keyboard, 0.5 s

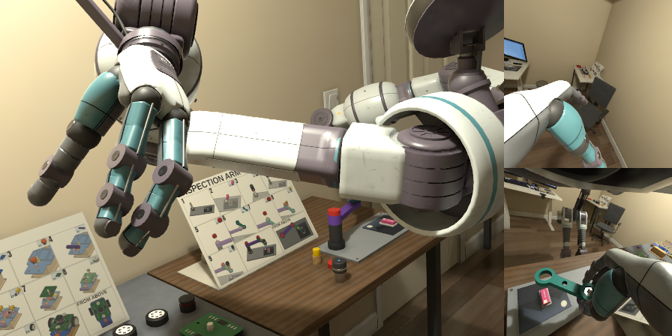R 264 592 1684, 21 98 -3, -7 -2 -100, 33, tips 22 32 153, 34 84 154, 9 86 154. L -157 137 432, -53 70 -48, -67 0 74, 119, tips 21 14 152, 30 -130 154, 6 -130 154. Base. Camera 720, -3 27 96, 99 10 0

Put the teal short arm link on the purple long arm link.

R> d1 f2 z2 thumb -3 -28 8 index 2 13 3 middle 1 16 5
